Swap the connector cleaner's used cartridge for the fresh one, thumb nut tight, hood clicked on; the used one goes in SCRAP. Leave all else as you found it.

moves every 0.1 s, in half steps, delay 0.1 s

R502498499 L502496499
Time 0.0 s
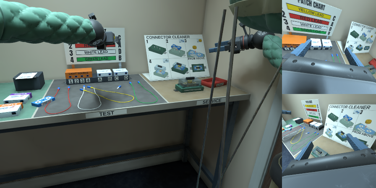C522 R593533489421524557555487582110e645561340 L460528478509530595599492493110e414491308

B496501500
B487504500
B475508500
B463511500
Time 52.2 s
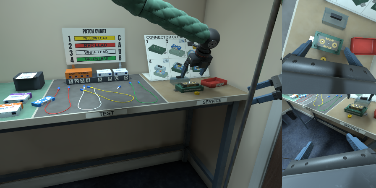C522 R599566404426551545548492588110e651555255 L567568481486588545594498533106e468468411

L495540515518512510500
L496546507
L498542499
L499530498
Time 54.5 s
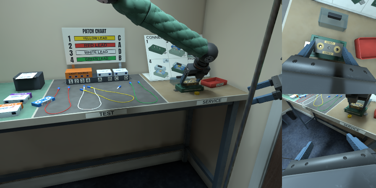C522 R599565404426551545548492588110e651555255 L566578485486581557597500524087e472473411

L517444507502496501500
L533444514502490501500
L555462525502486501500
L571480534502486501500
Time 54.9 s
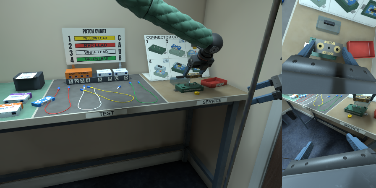C522 R599565404426551545548492587110e651555255 L571567487483581557596500529087e473469413

L583492538502486501500
L583494538502486501500e612516517
L579498536502484501500e615516512
L575500535502484501500
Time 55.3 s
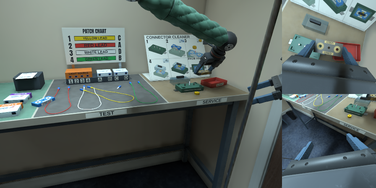C522 R599566404426551545548492588110e651555255 L588566496477580555592500539087e492471417

L561506527502486501500
L542506519502490501500
L520504510
hold
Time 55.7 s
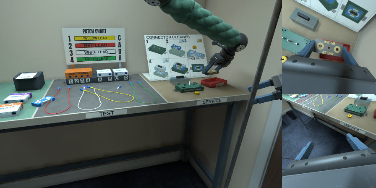C522 R599566404426551545548492588110e651555255 L600568501471580553588500547087e512474417

hold
hold
L513516504
L530534511
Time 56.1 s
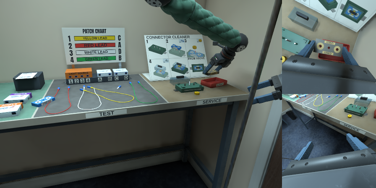C522 R599565404426551545548492588110e651555255 L600569502471579554588500547087e513475417

L540538514
L535530515
L521538506
L504546499
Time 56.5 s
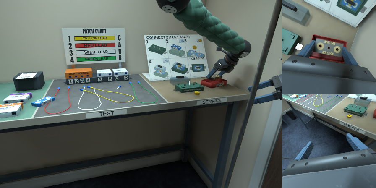C522 R599566404426551545548493588110e651555255 L608577505471580553588501547087e525480414

L497540497
L497524497
L498506499
hold
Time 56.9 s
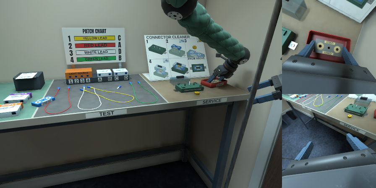C522 R599565404426551545548492588110e651555255 L608585505471579554588500547087e529485412

hold
hold
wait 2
L497496497
L497494497
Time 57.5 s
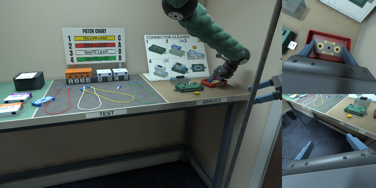C522 R599566404426551545548492588110e651555255 L608585505471579554588500547087e530485411

hold
L497496497
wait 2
L499496498501500498510
L499496498501500498509
